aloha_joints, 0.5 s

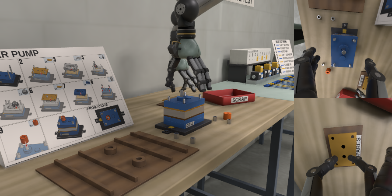R joints 83 19 -124 53 -56 15 -48, 644 -238 69, 0 1 -100, -100 1 0, 24, tips 0 -22 145, 23 103 129, 0 20 147, -23 102 129. L joints 88 10 -111 99 -69 -5 -2, 446 5 145, 0 0 -100, 100 -1 0, 120, tips 0 70 147, 23 -76 146, 0 -69 148, -23 -76 146. Torso joints 926. Base. Camera -32 737 287, 65 -73 -21, -75 -66 -1
[1.543, 0.177, -1.941, 1.728, -1.201, -0.088, -0.036, 0.96, 0.000, 0.070, 0.147, 0.023, -0.076, 0.146, 0.000, -0.069, 0.148, -0.023, -0.076, 0.146, 1.449, 0.325, -2.163, 0.923, -0.974, 0.267, -0.846, 0.19, 0.000, -0.022, 0.145, 0.023, 0.103, 0.129, 0.000, 0.020, 0.147, -0.023, 0.102, 0.129, 0.926, 0.000, 0.000, 0.000]

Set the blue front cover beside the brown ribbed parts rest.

[1.514, 0.167, -1.958, 1.699, -1.181, -0.107, -0.055, 0.95, 0.000, 0.068, 0.145, 0.023, -0.067, 0.146, 0.000, -0.067, 0.147, -0.023, -0.066, 0.146, 1.449, 0.325, -2.163, 0.922, -0.974, 0.268, -0.846, 0.19, 0.000, -0.023, 0.145, 0.023, 0.103, 0.129, 0.000, 0.020, 0.146, -0.023, 0.102, 0.129, 0.926, 0.000, 0.000, 0.000]
